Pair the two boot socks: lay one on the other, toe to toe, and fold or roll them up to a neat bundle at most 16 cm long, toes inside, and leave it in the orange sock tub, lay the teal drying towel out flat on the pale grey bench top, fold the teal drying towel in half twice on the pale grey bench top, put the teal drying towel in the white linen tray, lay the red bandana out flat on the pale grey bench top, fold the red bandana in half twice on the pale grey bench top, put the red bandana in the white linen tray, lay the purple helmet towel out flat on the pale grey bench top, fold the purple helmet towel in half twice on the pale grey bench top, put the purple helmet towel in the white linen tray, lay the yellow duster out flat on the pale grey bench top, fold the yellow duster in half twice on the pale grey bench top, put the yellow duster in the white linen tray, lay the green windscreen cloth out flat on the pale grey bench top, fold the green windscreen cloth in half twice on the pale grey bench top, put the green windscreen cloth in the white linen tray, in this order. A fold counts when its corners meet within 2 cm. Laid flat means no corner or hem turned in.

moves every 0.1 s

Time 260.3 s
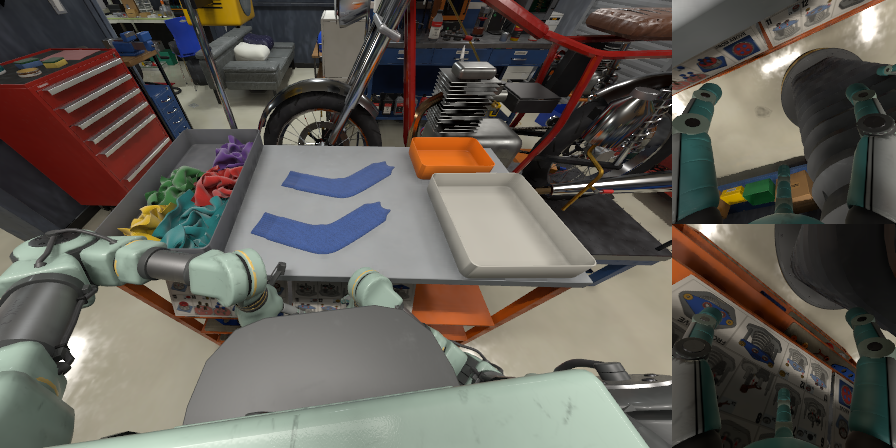C550 R516675301500600500401500489142t500418647i571541647m429541647e568641260 L458643292500600500599500511142t500582647i571459647m429459647e389581297 E493550

R500499499t500501500i499500500m501500500 L500499499t500499500i499501500m501501500
R507499499t500509500i492496500m508496500e508498502 Lt500491500i492505500m508505500
R517499498t500512500i490494500m510494500e522494503 Lt500488500i490506500m510506500
R533499498t500511500i491494500m509494500e543487506 L499498499t500489500i490505500m510506500
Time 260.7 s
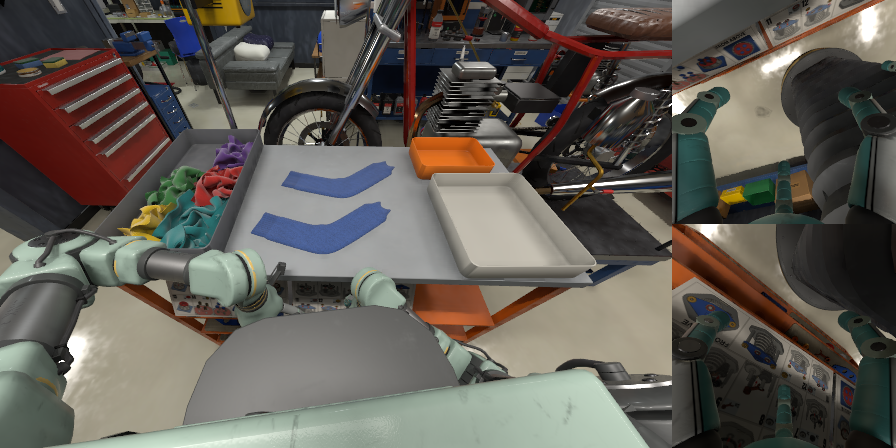C550 R519675301500600500401500489128t500428647i562536647m438536647e570640260 L458643291500600499599500511128t500572647i562464647m438464647e389581297 E493550

R547500497t500508499i491495499m509495499e561479508 L498498499t500492500i491505500m509505500
R557499498t500506500i491495500m509495500e568474503 Lt500494500i490505500m510505500
R562499497t500505500i491495500m509495500e565474492 L499499498t500495500i490506500m510505500
R563498497t500506500i490494500m510494500e557475481 L499499498t500495500i491506500m510505500
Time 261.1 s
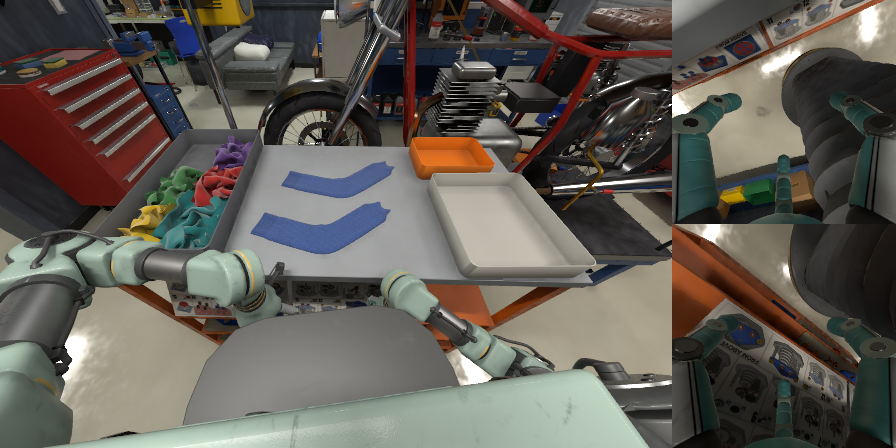C550 R537675300500600500401500489107t500436647i552530647m448530647e589633261 L457642291500600499599500511106t500564647i551470647m449470647e387581296 E493550

R562499496t500507500i490494500m510494500e551476475 L498499498t500493500i490506500m510506500
R562499494t500508500i490494500m510494500e548474472 Lt500492500i490506500m510506500
R561499490t500508500i490494500m510494500e546472469 L498499499t500492500i490506500m510506500
R561497484t500508500i491495500m509495500e546468465 Lt500492500i495502500m504503500
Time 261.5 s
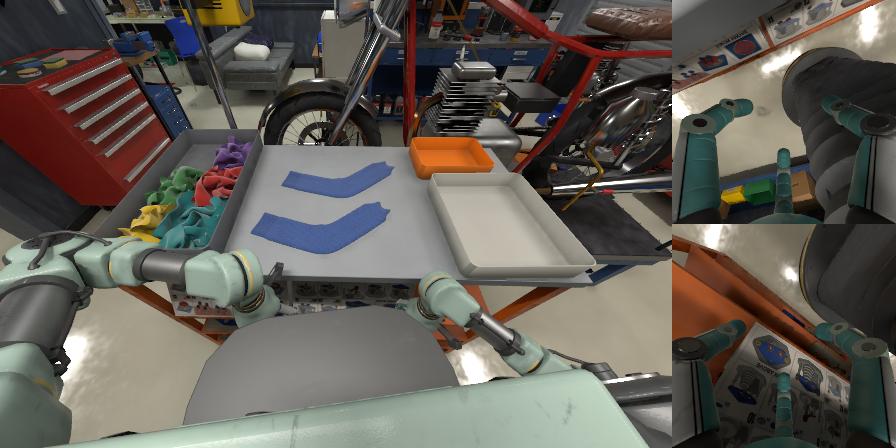C550 R557675298499600500401499489082t500446647i540523647m460523647e606625252 L456643291500600499599500511082t500555647i540477647m460477647e387581296 E493550

R559495477t500508500i496498500m504498500e545463462 L498499499t500492500i496502500m504503500
R558492474t500508500i497498500m503498500e544458462 L498499499t500491500i496502500m503502500
R556488475t500500499e542453465 L498499499i499501500m501500500
R554480480t500508499i486492497m514492497e541447473 L498499499t500492499i487508497m513507497
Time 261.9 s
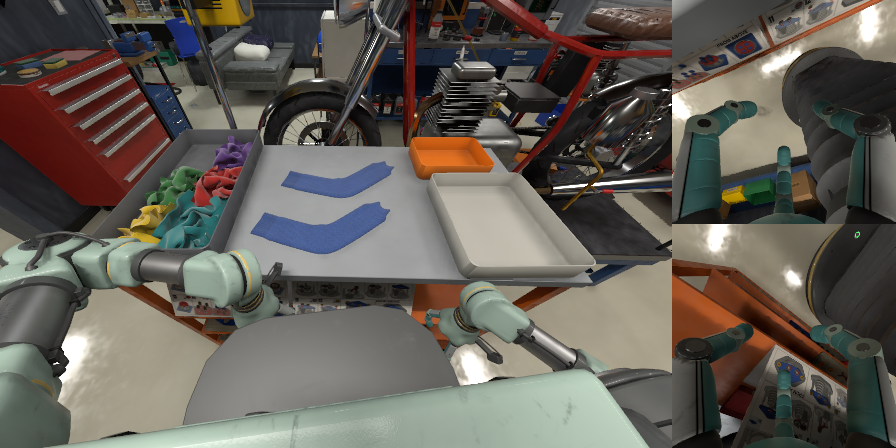C550 R576673290499600500401499489072t500452646i536521647m464521647e620612239 L456642291500600499599500511071t500545647i537479647m463478647e386581295 E493550

R551470485t500504500i499500500m501500500e540441482 L498499499t500496500i499501500m502501500
R546461491e538436490 Lt500491498i489506497m511506497
R541455495t500502501e533435495 L498499500t500499500i505497501m495498501
R532456498t500502500e523448495
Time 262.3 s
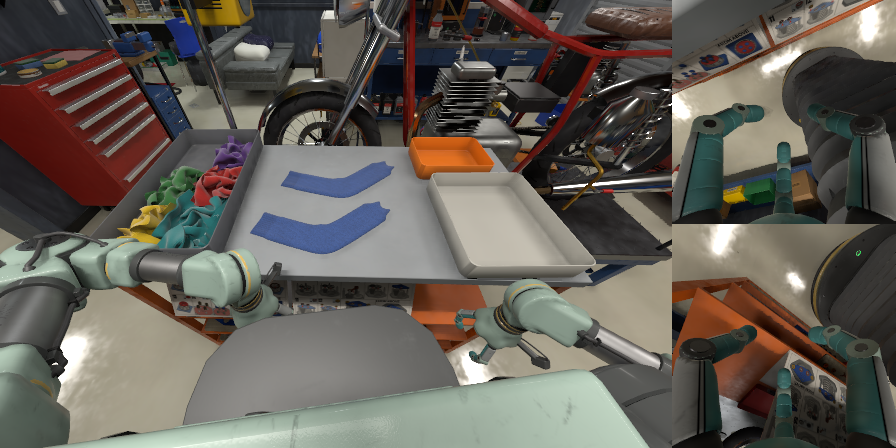C550 R591661287500600500401500489066t500458647i535520647m465520647e633592234 L455642291500600499599500511058t500539646i531482646m469482646e385581295 E493550

R524462499e514464494
R514474500
R508485500 Lm499499500
L499499499
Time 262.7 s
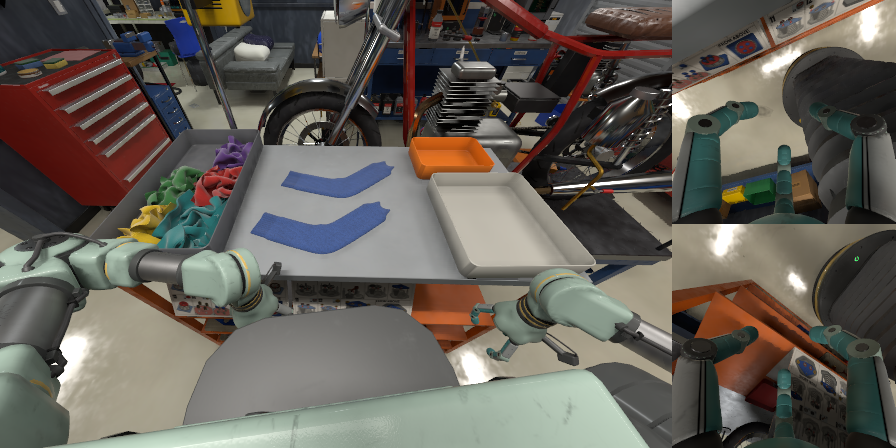C550 R596653287499600500401499489066t500459646i535521647m465521647e636582232 L455642292500600499599500511066t500541646i536479647m464480647e385581295 E493550

R500497499
hold
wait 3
R500498498 L499499498
L499498498
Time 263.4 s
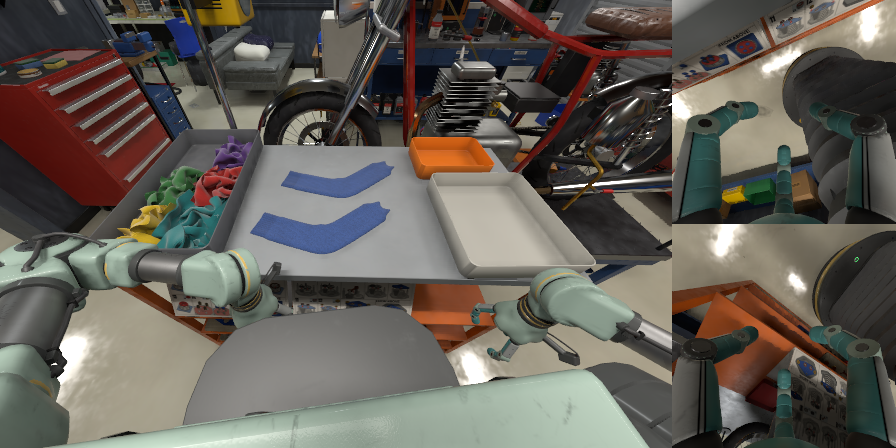C550 R596652287500600500401500489066t500459646i535521647m465521647e637582232 L455642291500600499599500511066t500541646i536479647m464479647e385581295 E493550

R499497498
hold
R499498499
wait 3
R500495499e500497501 L499496499e500497500
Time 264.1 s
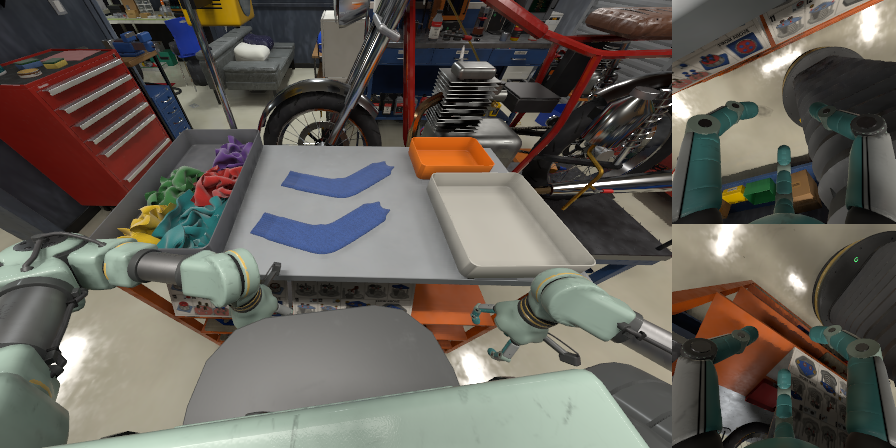C550 R596652287500600500401500489066t500459646i535521647m465521647e637582231 L455642291500600499599500511066t500541646i536479647m464479647e385580295 E493550

R499489499e500491501 L499490499e500491500
R499481499e500483501 L499482499e500483500
R499474498e500475501 L499474499e500475500
R500467499e501469502 L500467499e500469501
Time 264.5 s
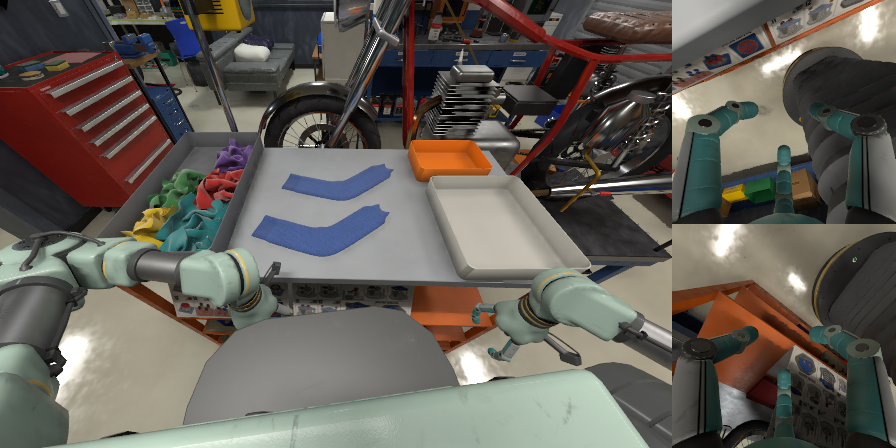C550 R596652287500600500401500489066t500459646i535521647m465521647e637581231 L455642291500600500599500511066t500541646i536479647m464479647e385580295 E493550

R500465498e501467502 L500465499e500467502
R500466499e501468502 L500467499e500469501
R499469499e501470502 L499470499e500471500
R499470499e500471502 L499471499e500472500
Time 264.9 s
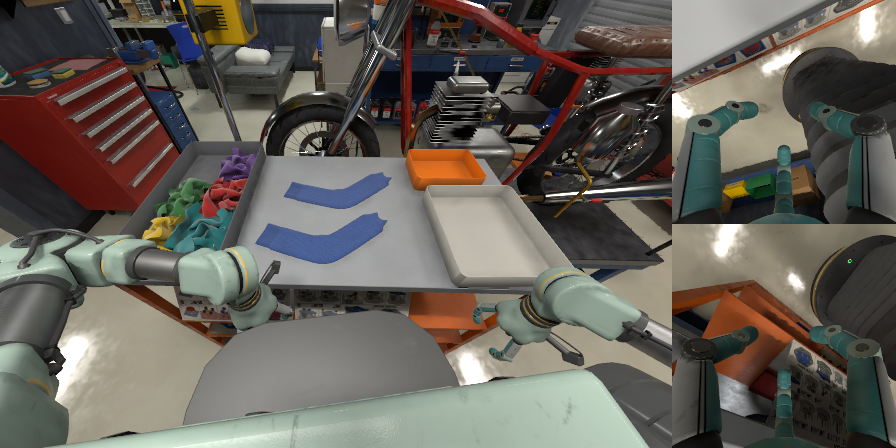C550 R596650287500600500401500489066t500459646i535521647m465521647e637581231 L455641291500600500599500511066t500541646i536479647m464479647e385579295 E493550

R499470499e500471502 L499471499e500472500
R500470499e500471502 L499471499e500472500
R500471499e500471502 L499471499e500472500
R500472499e500472502 L499472499e500473500
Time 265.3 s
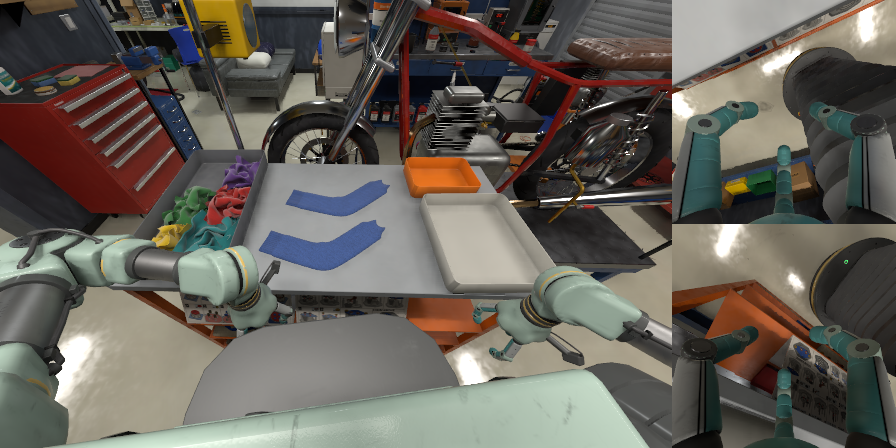C550 R596650287500600500401500489066t500459646i535521647m465521647e637580231 L455640291500600499599500511066t500541646i536479647m464479647e385579295 E493550

R499472499e500473502 L499473499e500474500
R499473499e500474501 L499474498e500475499
R499471499e500473502 L499472498e500473500
R500472499e500473501 L500473498e500474500
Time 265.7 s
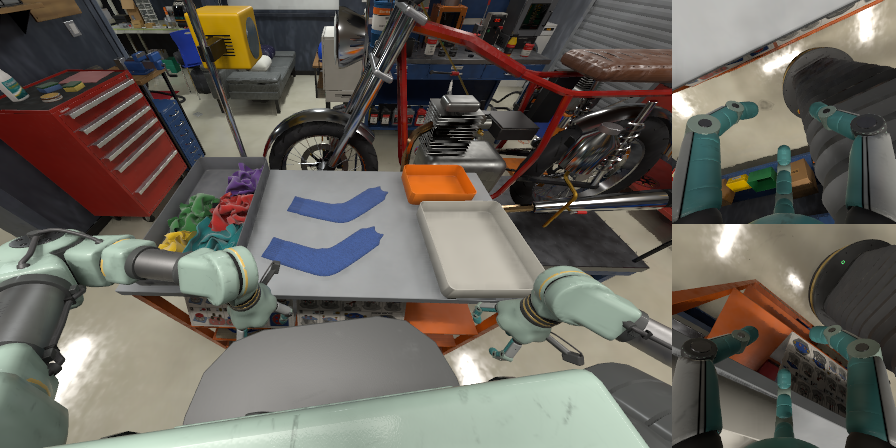C550 R596650287500600500401500489066t500459646i535521647m465521647e637581231 L455640291500600499599500511066t500541646i536479647m464479647e385579295 E493550

R500474499e500474501 L500474499e500475499
R500478499e499477501 L500478499e500479497
R499484499e499483501 L499484499e500485497
hold
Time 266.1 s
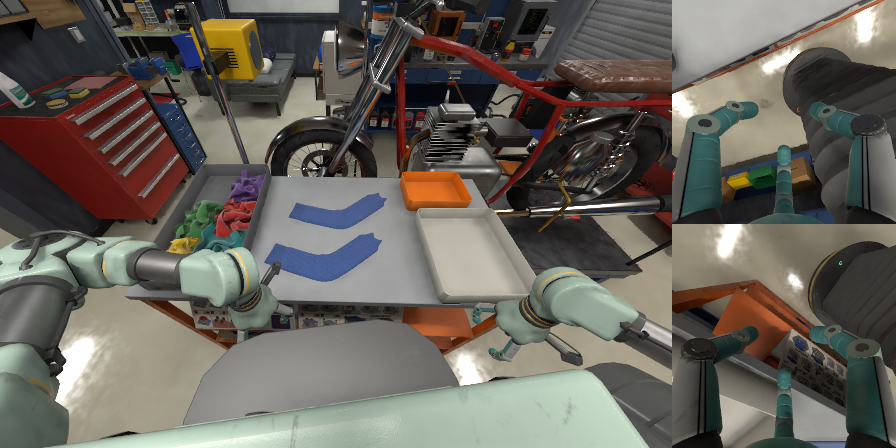C550 R596652287500600500401500489066t500459646i535521647m465521647e637582231 L455642291500600500599500511066t500541646i536479647m464479647e385580295 E493550

hold
hold
hold
hold
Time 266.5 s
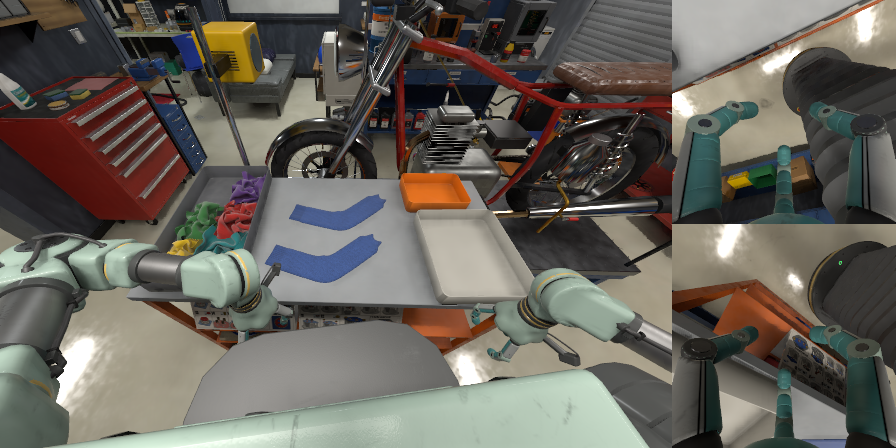C550 R596652287500600500401500489066t500459646i535521647m465521647e636582231 L455642291500600499599500511066t500541646i536479647m464479647e385581294 E493550

hold
B502500500
B510499500
B521497500
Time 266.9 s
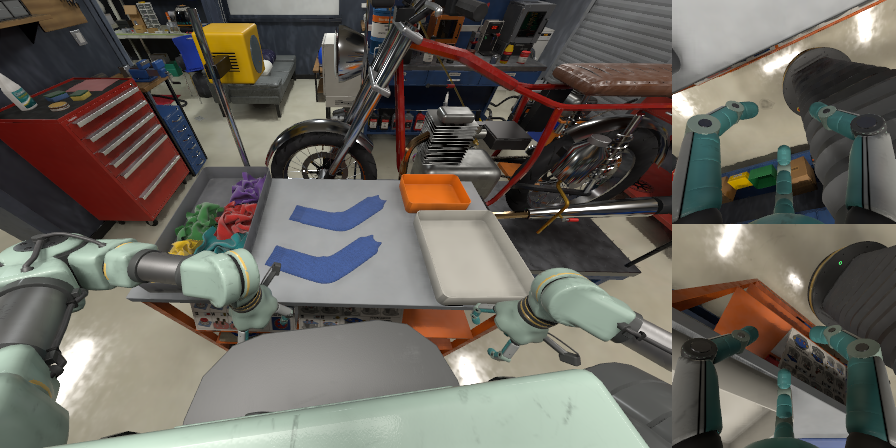C550 R596652288500600500401500489066t500459646i535521647m465521647e636582232 L455642292500600500599500510066t500541646i536479647m464479647e385581296 E493550

B527496500
B524497500
hold
hold
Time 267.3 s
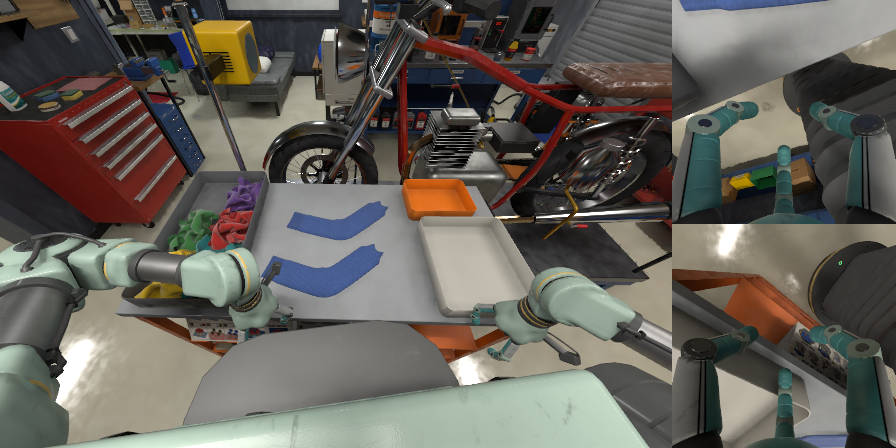C551 R596652286500600499401500489066t500459646i535521647m466521647e636582227 L455643290500600498599500511066t500541646i536479647m464479647e385580290 E493550

hold
hold
hold
hold
